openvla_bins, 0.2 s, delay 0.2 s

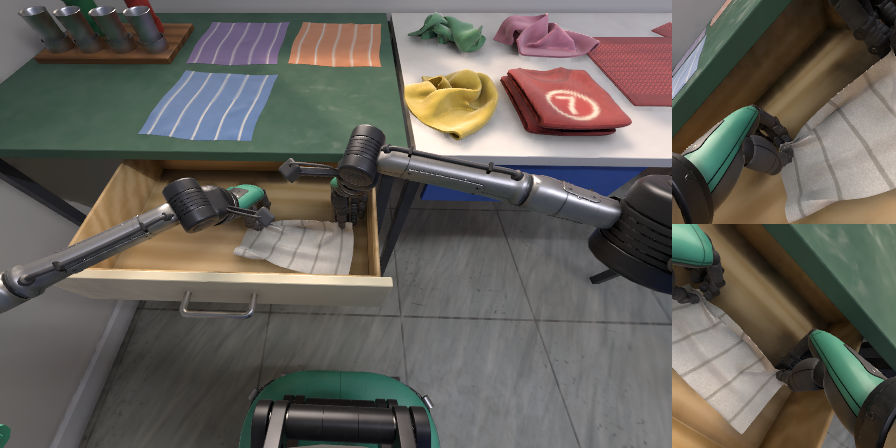R 11 -5 557, 0 78 62, -10 -62 78, 0, tips 14 43 124, 19 51 126, 4 46 125, -13 47 122, -28 49 110. L -171 -3 597, 1 55 84, -21 82 -53, 8, tips 15 -37 122, 21 -59 124, 4 -61 124, -13 -58 121, -28 -60 110. Base. Camera 1152, -1 -52 -85

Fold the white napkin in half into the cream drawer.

128 128 128 128 128 128 0 128 128 128 128 128 128 128 128 128 128 128 128 128 128 128 128 129 127 128 128 128 9 128 123 127 128 130 127 128 129 127 128 128 128 128 129 128 128 128 128
